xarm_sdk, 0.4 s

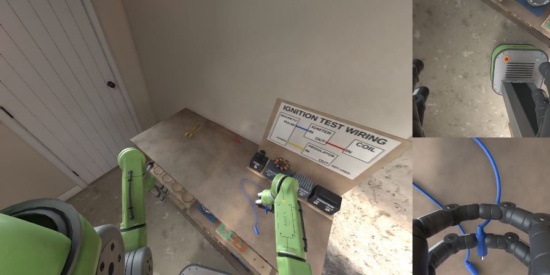R 458 -216 51, 13 -2 -99, -19 -98 0, 0, tips 18 -6 130, 18 4 130, -18 10 129, -18 -11 129. L 367 335 137, 0 0 -100, 0 -100 0, 126, tips 18 74 147, 18 -74 147, -18 -74 147, -18 74 147. Base. Head 12 44. Camera 112 17 797, 71 15 -69, 20 -98 0
right.set_servo_cartesian([458.4, -216.2, 50.6, -180.0, -7.5, -10.9])
right.set_gripper_position(0)
right.move_thumb(18.4, -6.0, 129.6)
right.move_index(18.4, 3.6, 129.8)
right.move_middle(-18.4, 10.4, 128.5)
right.move_ring(-18.4, -11.0, 128.9)
left.set_servo_cartesian([366.5, 334.9, 137.2, -179.9, 0.0, -0.1])
left.set_gripper_position(850)
left.move_thumb(18.4, 74.0, 146.6)
left.move_index(18.4, -74.1, 146.5)
left.move_middle(-18.4, -74.1, 146.5)
left.move_ring(-18.4, 74.1, 146.5)
base.move(0.0, 0.0, 0.0)
head.move(11.7, 43.7)

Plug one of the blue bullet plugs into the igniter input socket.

right.set_servo_cartesian([488.6, -238.0, 62.1, -179.9, -8.3, -49.2])
right.move_thumb(18.4, 7.4, 119.1)
right.move_index(18.4, -18.4, 112.4)
right.move_middle(-18.4, -10.6, 114.2)
right.move_ring(-18.4, 10.2, 114.3)
left.set_servo_cartesian([366.7, 335.1, 137.0, -180.0, 0.0, 0.0])
base.move(0.0, 0.1, 0.0)
